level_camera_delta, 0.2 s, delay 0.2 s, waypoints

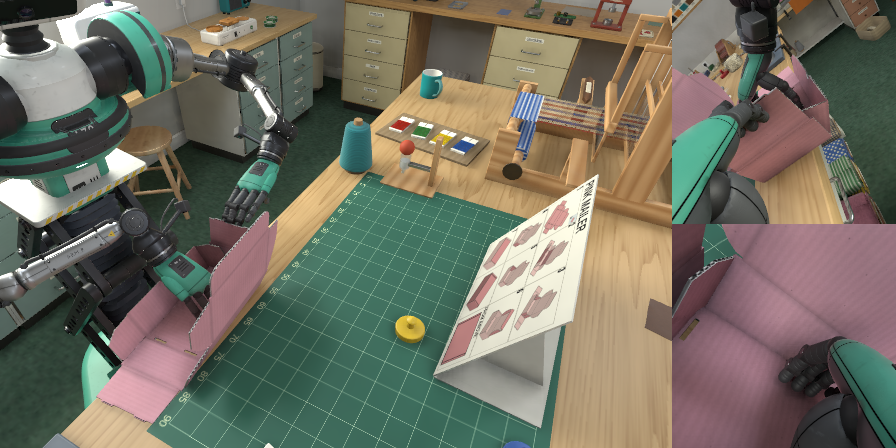R -256 718 591, 1 100 0, 89 -1 -45, 66, tips 15 7 124, 21 87 126, 3 87 125, -12 89 121, -28 90 109. L -189 653 805, -10 97 -24, 38 26 89, 96, tips 15 36 106, 21 -130 107, 4 -130 108, -13 -131 105, -31 -125 83. Base. Camera 1615, 2 64 77, 100 -3 0

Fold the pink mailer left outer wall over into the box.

R500501500501500501501t500501500i500501500m501501500r499501500l500501500 L500501504497500501500t500494506i500508506m500507506r500508506l502506507 B500500500
